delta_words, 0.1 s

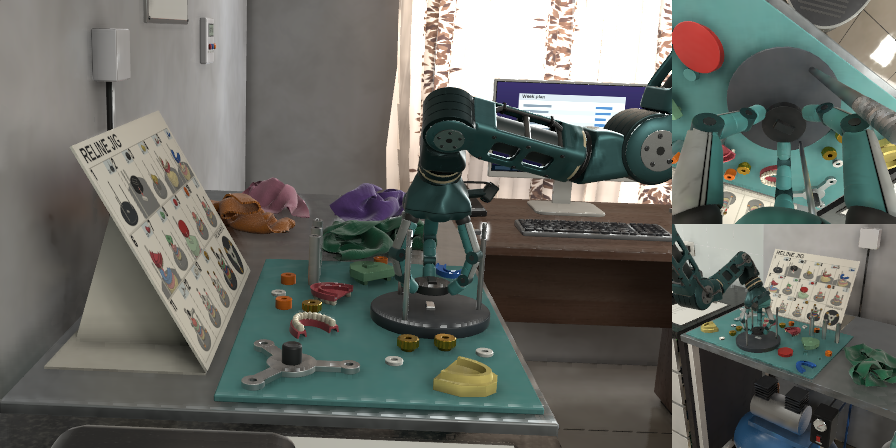R 145 336 1114, 0 100 0, -2 0 -100, 49, tips 0 -33 152, 29 16 152, -28 16 151. Base. Camera 400, 1 23 97, 100 -3 0

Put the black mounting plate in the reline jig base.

R right 1 down 17 cw 1 close 15t500507498i491494497m509495497
